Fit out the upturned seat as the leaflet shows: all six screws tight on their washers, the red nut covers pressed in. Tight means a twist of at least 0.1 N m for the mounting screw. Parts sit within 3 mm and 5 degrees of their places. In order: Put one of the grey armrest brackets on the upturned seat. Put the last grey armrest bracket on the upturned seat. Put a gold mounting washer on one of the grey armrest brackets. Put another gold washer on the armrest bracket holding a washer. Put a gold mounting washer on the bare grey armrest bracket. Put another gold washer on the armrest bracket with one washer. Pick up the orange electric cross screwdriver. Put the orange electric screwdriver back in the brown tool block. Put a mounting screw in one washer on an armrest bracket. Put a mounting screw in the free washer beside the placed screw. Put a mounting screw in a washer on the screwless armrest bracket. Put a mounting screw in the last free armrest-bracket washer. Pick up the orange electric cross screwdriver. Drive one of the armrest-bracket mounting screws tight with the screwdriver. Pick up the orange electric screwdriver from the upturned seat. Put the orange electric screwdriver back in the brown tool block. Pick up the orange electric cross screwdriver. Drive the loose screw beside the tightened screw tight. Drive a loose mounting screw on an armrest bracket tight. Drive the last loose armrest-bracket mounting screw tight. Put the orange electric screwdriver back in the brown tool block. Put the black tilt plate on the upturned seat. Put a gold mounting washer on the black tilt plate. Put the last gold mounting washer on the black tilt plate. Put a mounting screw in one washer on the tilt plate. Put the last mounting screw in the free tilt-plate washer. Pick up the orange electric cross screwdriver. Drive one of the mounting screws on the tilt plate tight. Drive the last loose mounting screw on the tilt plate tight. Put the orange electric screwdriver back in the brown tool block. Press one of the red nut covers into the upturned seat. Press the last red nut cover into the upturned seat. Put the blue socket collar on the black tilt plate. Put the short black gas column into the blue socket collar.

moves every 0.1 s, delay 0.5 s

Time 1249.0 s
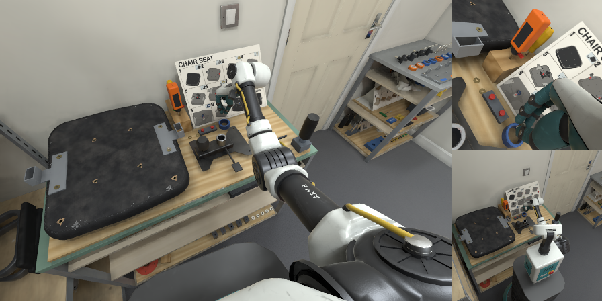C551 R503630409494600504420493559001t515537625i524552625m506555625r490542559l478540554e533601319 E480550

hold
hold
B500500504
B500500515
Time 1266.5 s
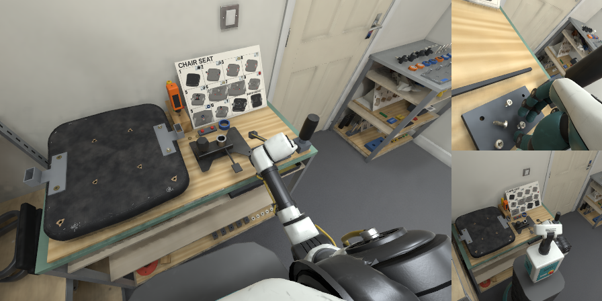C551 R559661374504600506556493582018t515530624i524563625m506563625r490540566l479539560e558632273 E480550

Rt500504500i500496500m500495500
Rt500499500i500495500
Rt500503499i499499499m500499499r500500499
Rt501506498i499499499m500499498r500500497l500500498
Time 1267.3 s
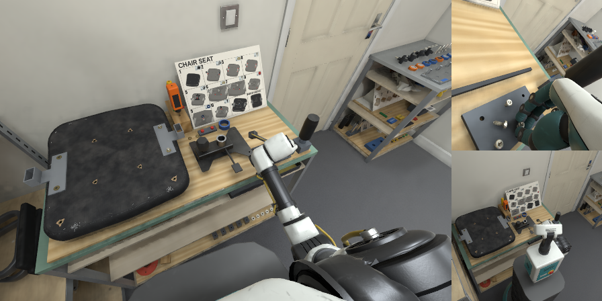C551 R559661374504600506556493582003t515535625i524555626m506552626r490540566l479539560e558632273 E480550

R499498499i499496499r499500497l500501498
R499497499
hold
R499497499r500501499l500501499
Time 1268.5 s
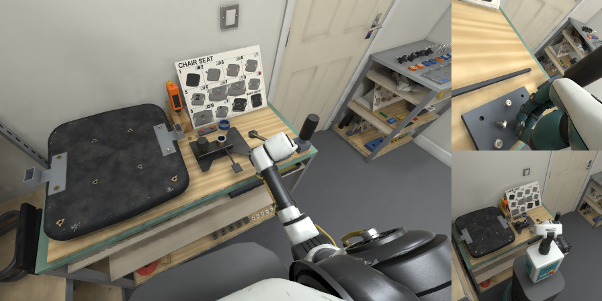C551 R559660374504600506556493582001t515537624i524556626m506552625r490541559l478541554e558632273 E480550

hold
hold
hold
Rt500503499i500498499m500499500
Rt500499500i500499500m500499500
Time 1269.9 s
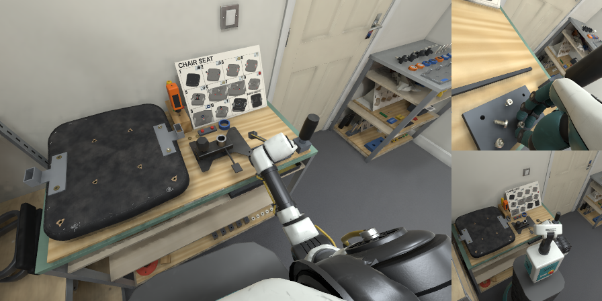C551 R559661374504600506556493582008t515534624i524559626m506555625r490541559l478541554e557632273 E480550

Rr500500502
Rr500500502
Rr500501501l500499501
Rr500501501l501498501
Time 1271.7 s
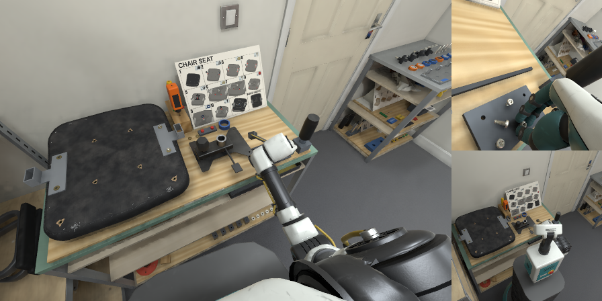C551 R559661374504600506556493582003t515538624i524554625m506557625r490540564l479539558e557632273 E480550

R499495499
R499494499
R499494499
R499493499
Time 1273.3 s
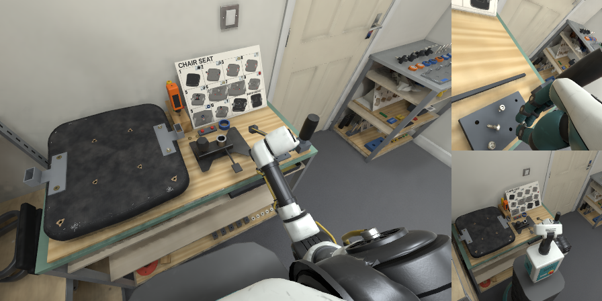C551 R558653373504600507556493582002t515538624i523554626m507556625r490541559l479541554e558631275 E480550

R484473498500492499500
R479468499500489499500
R476471503500485500500
R476478507500483500500
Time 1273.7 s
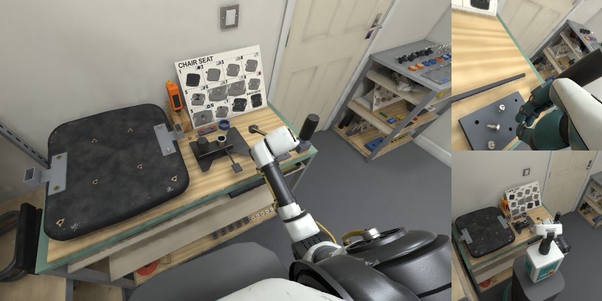C551 R558653373504600506556493582002t514538624i524554626m507556625r490542559l478541553e558631275 E480550

R477484509500482500500
R477487510500482500500t501505499i499498499m499496498
R478490511500482500500
R478492511500482500500
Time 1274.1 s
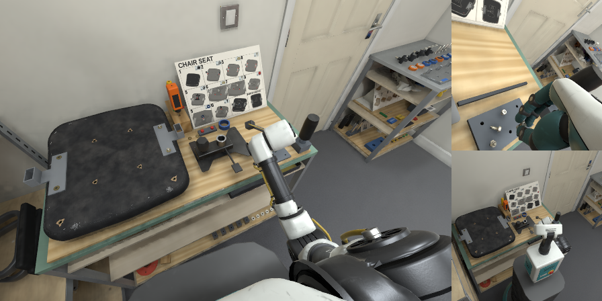C551 R553644373504600507548492588002t514538624i524553625m507556625r490542559l478541553e554631277 E480550

R479493512500482500500
R479493512500482501500
R479494512500482501500
R479493512500482500500
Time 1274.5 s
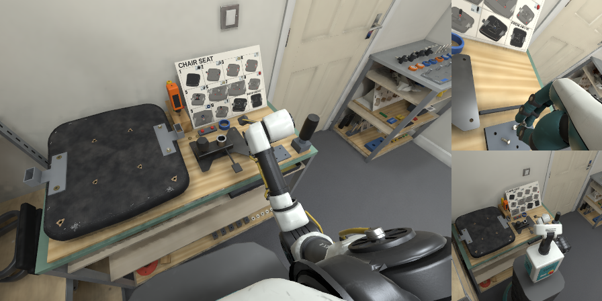C551 R544637377502600507524492597002t514538624i524553625m506556625r490542559l478541553e550630282 E480550

R479494512500482500500
R480494513500482500500
R481494512500482501500
R480494512501482501500
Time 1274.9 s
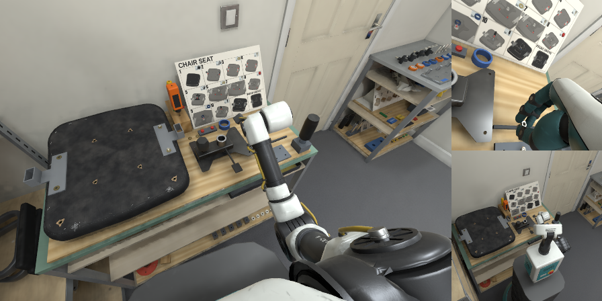C551 R535635382500600507499493600001t515538624i524553625m506556625r490542559l478541553e548628287 E480550

R480494512501483500500
R478493512500482500500
R478492512500482500500
R479493512500482501500
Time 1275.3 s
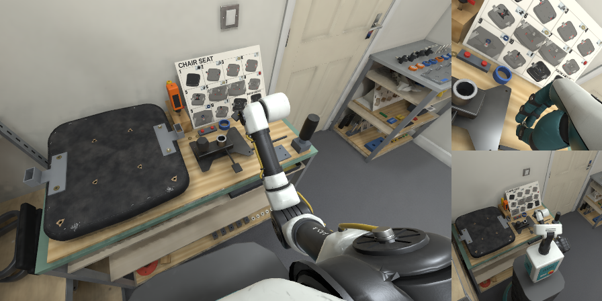C551 R527633388499600506473494596001t515538624i524553625m506556625r490542559l478541553e546625293 E480550

R479494512500482501500
R479494511500483500500
R481495509501484500500
R484495507501486500500
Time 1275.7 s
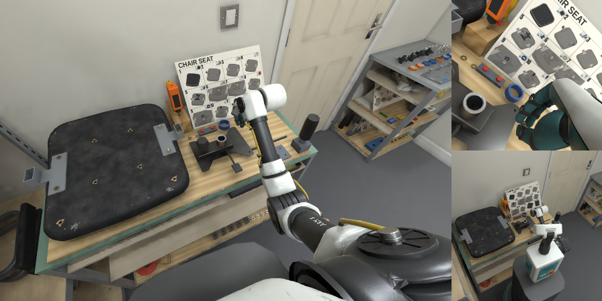C551 R518631394497600506450493586001t515538624i524553625m506556625r490542559l478541553e543620301 E480550

R488495505500490500500
R491495504500493500500
R495497501
hold
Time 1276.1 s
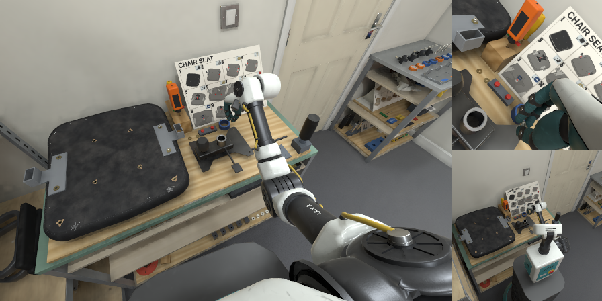C551 R510629399495600504430494571001t515538624i524553625m506556625r490542558l478541553e539614308 E480550

hold
R499498499
hold
B500500502
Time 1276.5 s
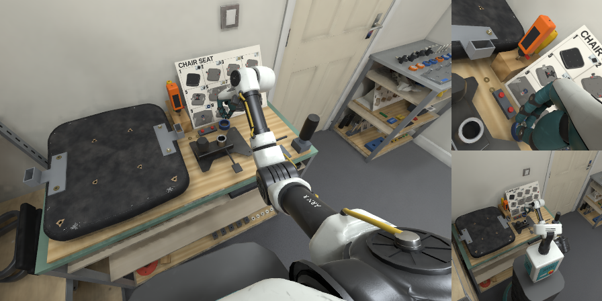C551 R504628402495600504419494559001t515538624i524553625m506556625r490542559l478541553e536609313 E480550

B500500508
B500500518
B500500528
B500501538
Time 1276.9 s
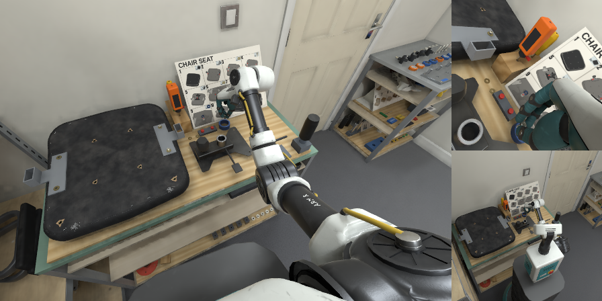C551 R504628402494600504419493558001t515538624i524553625m506556625r490542559l478541553e536608313 E480550

B500501546
B500501553
B500501560
B500501567
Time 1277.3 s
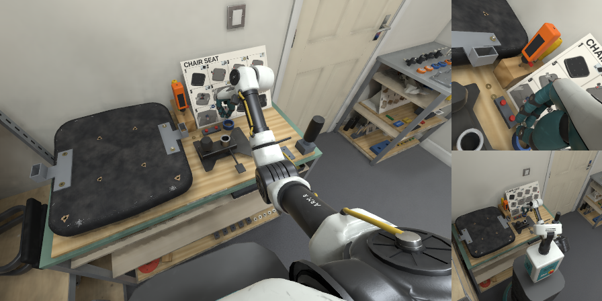C551 R502628402494600504418493557001t515538624i524553625m506556625r490542558l478541553e536608314 E480550

Rt499505499 B500501571
B500501575
B500501578
B500501579
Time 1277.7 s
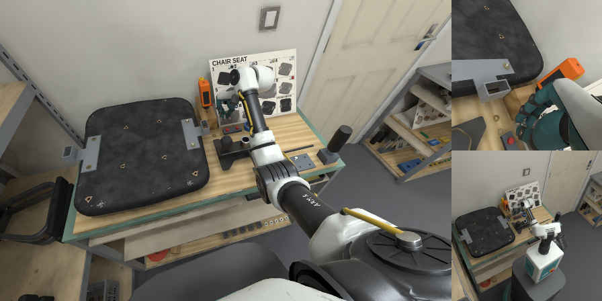C551 R494624401494600504417493555001t515538624i524553625m506556625r490542558l478541553e532605313 E480550

B500501580
B500501580
B500501576
B499501573
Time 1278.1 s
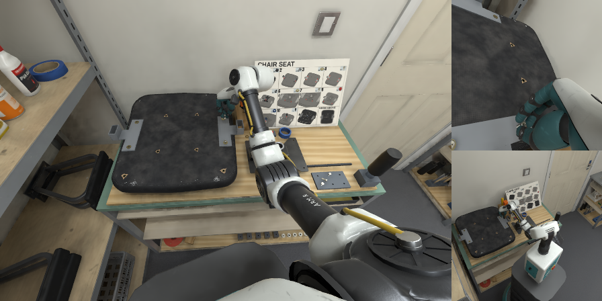C551 R495627401494600504417493555001t514538624i524553625m506556625r490542558l478541553e532608312 E480550

B499501568
B500501564
B500501558
B500500550
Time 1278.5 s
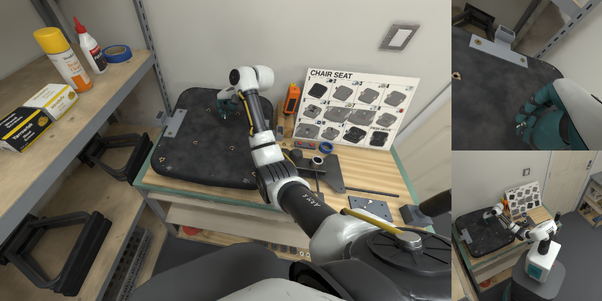C550 R491630400494600503417493555001t514538625i524553625m506556625r490542558l478541553e529610312 E480550

B500500542
B500500533
B500501523
B500500514
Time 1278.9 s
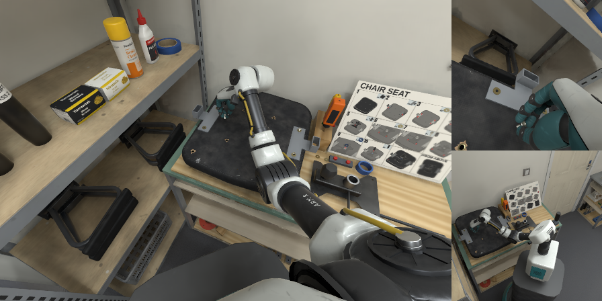C551 R496627399494600504417493556001t514538625i524553625m506556625r490542559l478541553e533607311 E480550

hold
hold
hold
hold
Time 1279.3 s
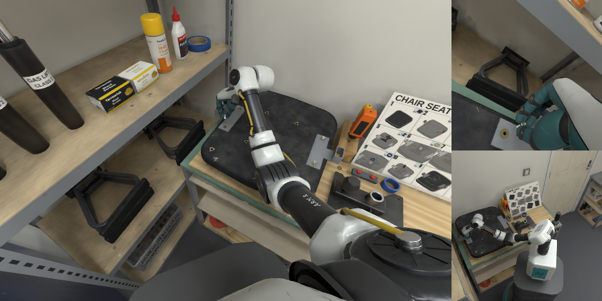C552 R499629396494600504418493557001t514538625i524553625m506556625r490542558l478541553e533609308 E480550

hold
R501502499
R504506499
R507511499
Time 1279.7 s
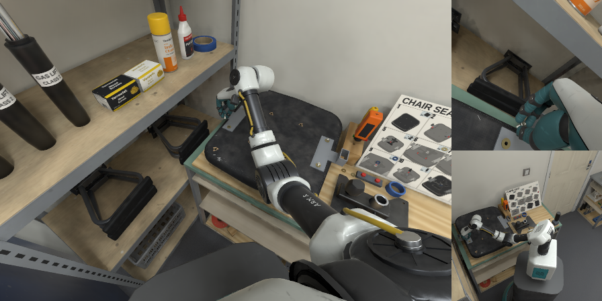C552 R501625399494600504420493559001t514538625i524553625m506556625r490542558l478541553e532606310 E480550

R508512499500501501500
R507511499
R505508499t501505498i500499500
hold
hold
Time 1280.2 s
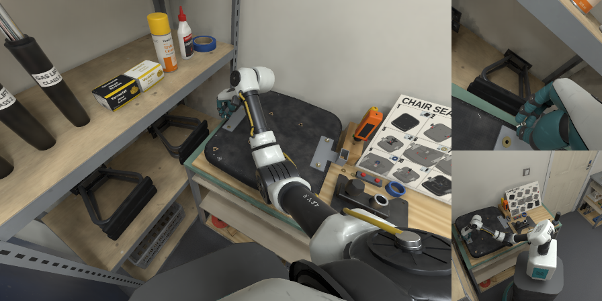C552 R501627399494600504420493559001t514538625i524553625m506556625r490542558l478541553e533606310 E480550

hold
hold
hold
hold
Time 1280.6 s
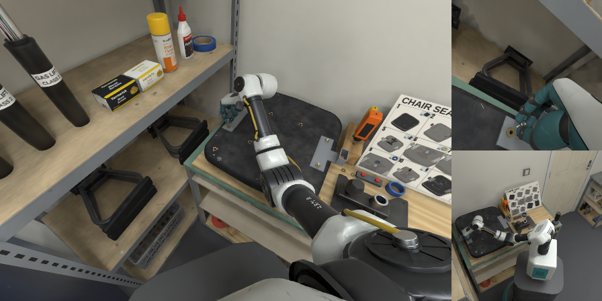C552 R504636397493600504419493559001t514538624i524553625m506556625r490542558l478541553e537611306 E480550

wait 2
R499500499
R500503499499500501500t499504499i499497499
R501505499498500502500
R502506499498500502500
R501505498
R500504498499500501500
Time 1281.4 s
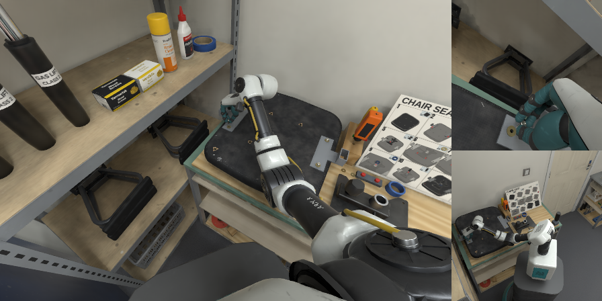C552 R504632399494600504420493560001t515539624i524554626m506556625r490542558l478541553e536608309 E480550

hold
hold
hold
hold
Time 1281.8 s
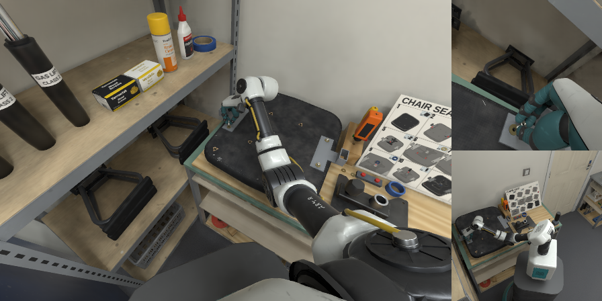C552 R505635400491600502420492560001t514538624i524553625m506556625r490542558l478541553e537608309 E480550

R499499498
R499500497
R499501498
hold
R499500499
R499501499
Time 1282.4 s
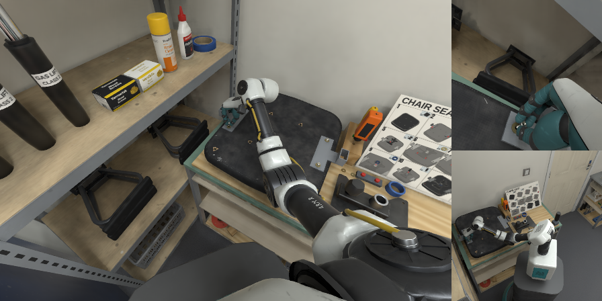C552 R505636399491600501420492560001t514538624i524553625m506556625r490542558l478541553e537608309 E480550

R499502499
R499501498
R499501498
R500501498
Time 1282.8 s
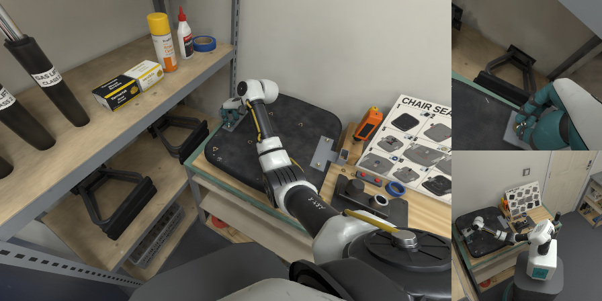C552 R505637399491600501420492560001t514538624i524553625m506556625r490542558l478541553e537608308 E480550

R500501499
R500500499
hold
hold
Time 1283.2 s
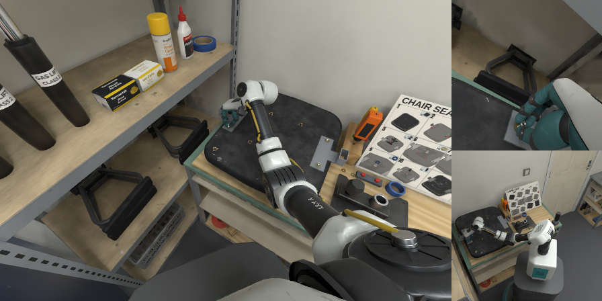C552 R505638399490600501420492560001t514538624i524553625m506556625r490542558l478541553e537608308 E480550

Rt500503499i500499499m500498499
Rt500499500i500499500m500499500
Rt500498500i500502500m500502500
Rt500496500i500505500m500505500
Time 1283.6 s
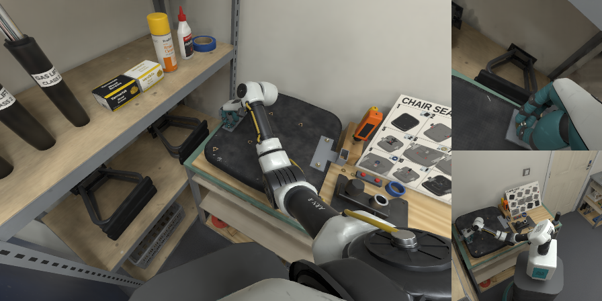C552 R505639399490600501420492560001t514538624i524553625m506556625r490542558l478541553e537608308 E480550

Rt500491500i500512501m500511500r500500502l500500501
Rt501492500i500513500m500510500r500500503l501498503
Ri500508500m500505500r500500504
Rl500500502
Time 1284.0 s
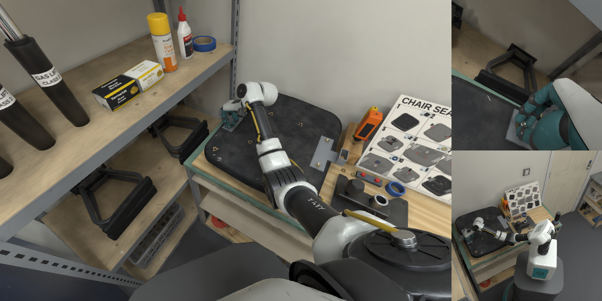C552 R505639399491600501420492560002t514537624i524553625m506556625r490542558l478541553e537608308 E480550

Rr500500502l500500502
Rr500500502
Rm501500500r500500502l501499503
Rl500500502
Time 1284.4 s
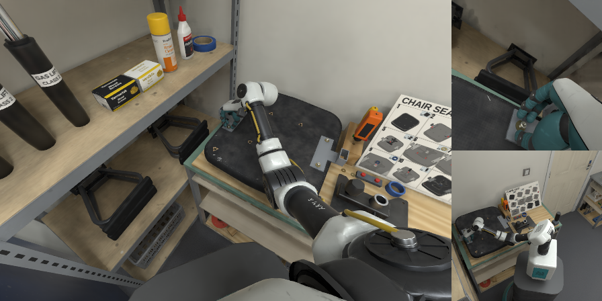C552 R505639399491600501420492560019t514530624i524563626m506565625r490542560l478540554e537608308 E480550

R499497499r500499501l500500502
R499495498r500499501
R499493498
R499492499r500499501l501500500
R499492499
hold
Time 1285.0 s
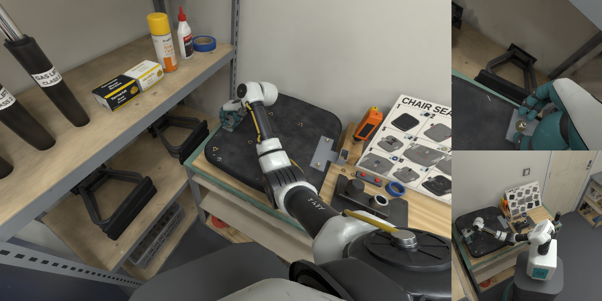C552 R505639399491600501420492560023t515527624i524566625m506566625r490542564l479539559e537608308 E480550

hold
hold
R499490499t500503500i500498500m500499500
R501481498t501506499i499497500m500498500r500500497l500500498
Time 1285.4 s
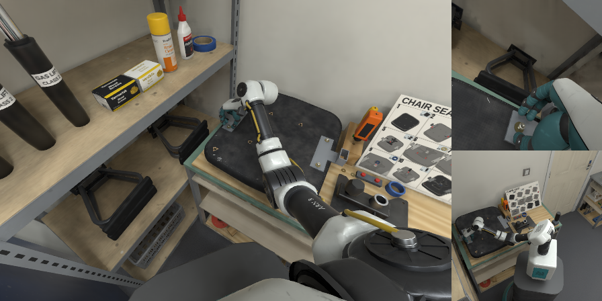C552 R504637399491600501420492560023t515527624i524566625m507566625r490540566l478539560e537608308 E480550

R511476493500502500500t500503500i500499500m500499500r500501500l500500499
R522478487500504499500t500499500r500500501l500500501
R533485481500505499500l500500501
R538491479501506499500
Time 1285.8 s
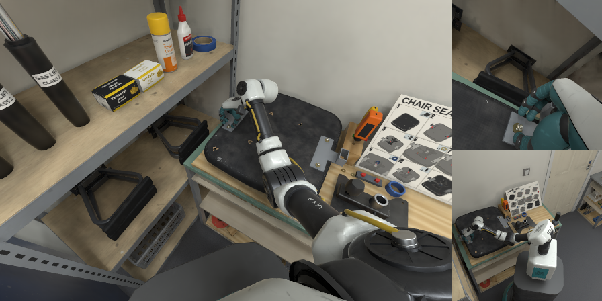C552 R504636399491600501420492560023t515527624i524566625m507566625r490540566l479539560e537608308 E480550

R540495478501506499500
R540495479501506499500
R541496479500506499500
R542496478500507499500
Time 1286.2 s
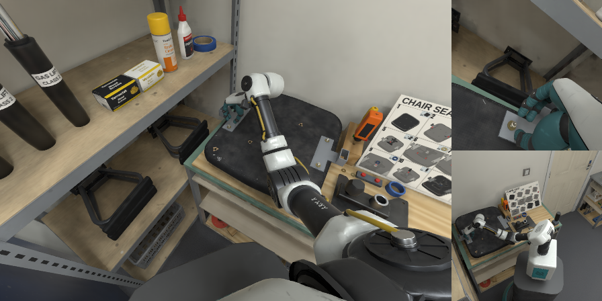C552 R509629397491600501422492562018t515531624i524564625m507565625r490540565l479539559e541609308 E480550

R537496480500506499500
R531496483501505499500
R522497487500503500500
R516498490500502500500
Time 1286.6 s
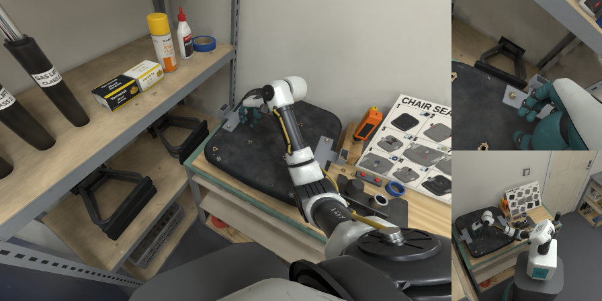C552 R525630386493600504427492567020t515529624i524565625m507565625r490540566l478539560e560616298 E480550

R508499495
hold
R499499499
hold
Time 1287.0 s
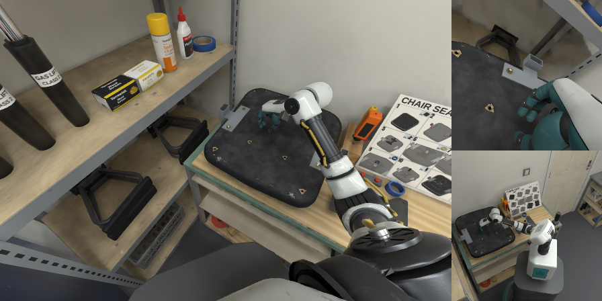C552 R541629379494600505433493574021t515529624i524565625m507565625r490540566l478539560e583612288 E480550

hold
hold
hold
R500499500
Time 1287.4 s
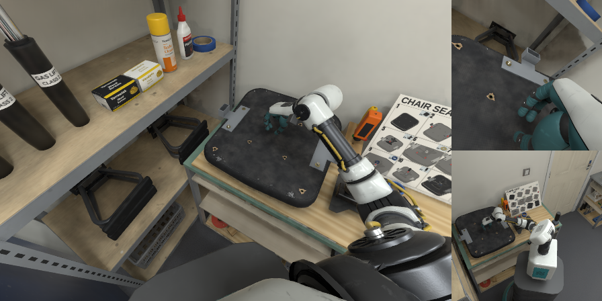C552 R545629376494600505434493575021t515529624i524565625m507565625r490540566l478539560e591608285 E480550

hold
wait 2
B500500498
B500500492
B500500482
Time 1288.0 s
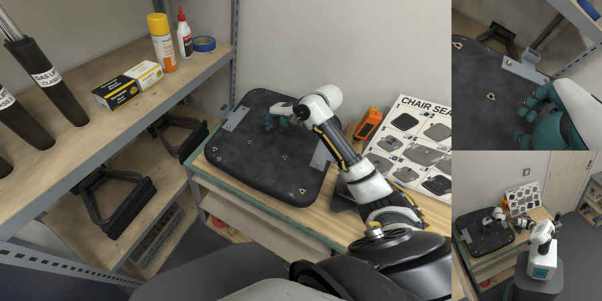C552 R546629376494600505434493575021t515529624i524565625m507565625r490540566l478539560e591608285 E480550

B500500472
B500499462
B500499454
R499498499500501500500 B499499447
B499499439
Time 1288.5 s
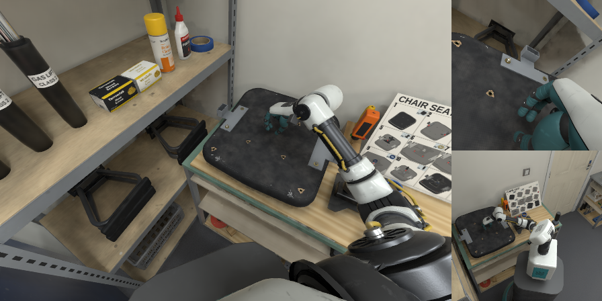C552 R547629376495600505434493575021t515529624i524565625m507565625r490540566l478539560e591608285 E480550

R499498498 B499499433
B500499429
B500499425
B499499421
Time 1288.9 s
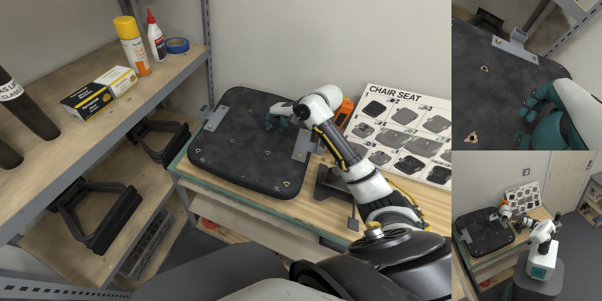C551 R548628378495600505435493576021t515529624i524565625m507565625r490540566l478539560e591606288 E480550

B499499420
B500499420
B499499419
B499499422
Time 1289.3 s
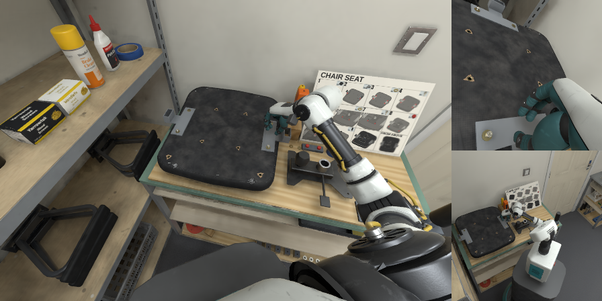C551 R548623375495600505437493577021t515529624i524565625m507565625r490540566l478539560e589602285 E480550

B500499425
B500499431
B499499435
B499499441
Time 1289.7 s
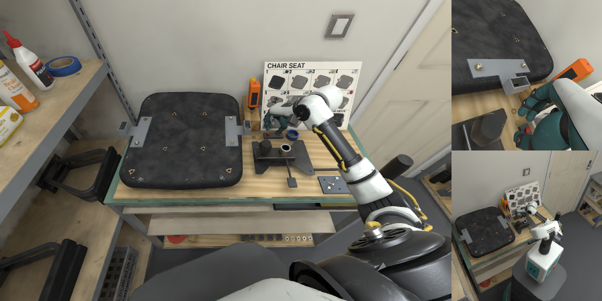C552 R549629377495600505437493577021t515529624i524565625m507565625r490540566l478539560e590607287 E480550

B500499448
B500499456
B500500465
B500500475
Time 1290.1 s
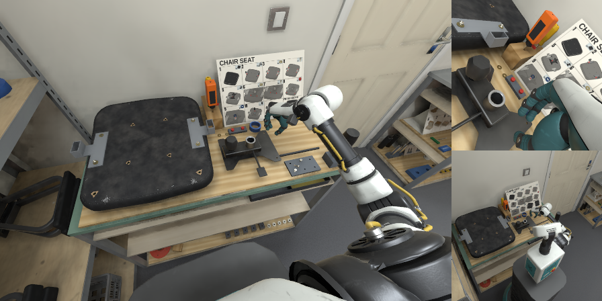C551 R548625380494600505436493576021t515529624i524565625m507565625r490540566l478539560e590603290 E480550

B500500485
B500500494
hold
hold
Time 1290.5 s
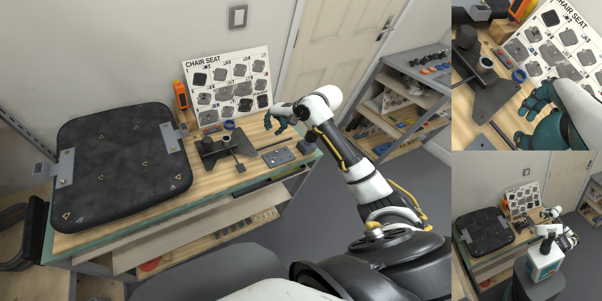C551 R551629381494600505436493577021t515529624i524565625m507565625r490540566l478539560e593607290 E480550

R500506500500501500500
R501514500500502500500
R501524501500503500500
R502529503501503500500
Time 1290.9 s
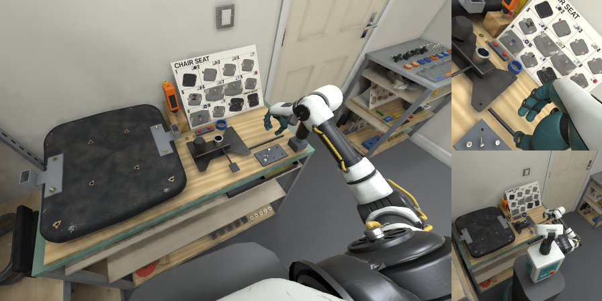C551 R545628380494600505435493575021t515529624i524565625m507565625r490540566l478539560e590606288 E480550

R502535504501504499500
R502537504501504499500
R501534502
R501529501500502500500
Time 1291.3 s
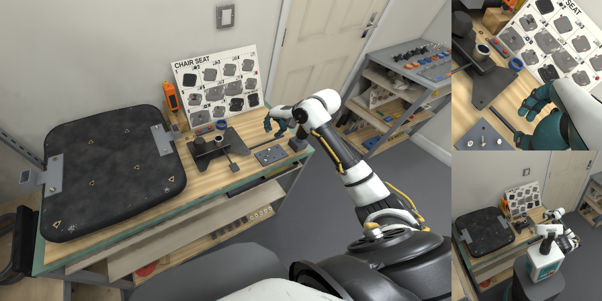C551 R546632380494600505436493577021t515529624i524565625m507565625r490540566l478539560e589608287 E480550

R500521500
R499515499
R500507499
hold
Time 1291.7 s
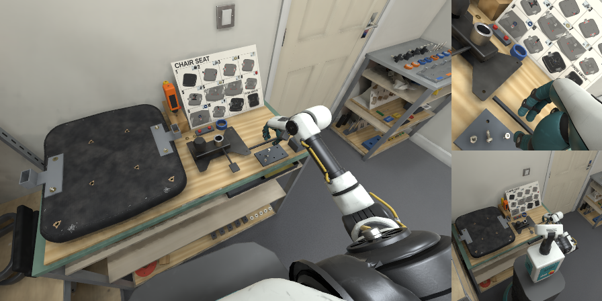C551 R547647382495600506440493580021t515529624i524565625m507565625r490540566l478539560e584614284 E480550

hold
hold
hold
hold
